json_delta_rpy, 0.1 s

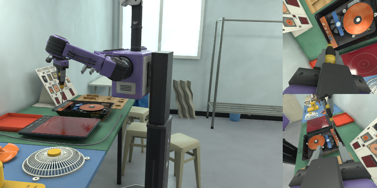R 482 -217 246, 0 87 -49, 100 1 0, 54. L 504 63 237, 9 -14 -99, -89 43 -14, 29. Base. Camera -405 1426 510, 27 -94 -22, -96 -29 4

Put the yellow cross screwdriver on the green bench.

{"left": {"position": {"x": -2.3, "y": -12.3, "z": -2.4}, "rotation": {"roll": -2.5, "pitch": -2.6, "yaw": -4.9}, "grip": 0.00}}
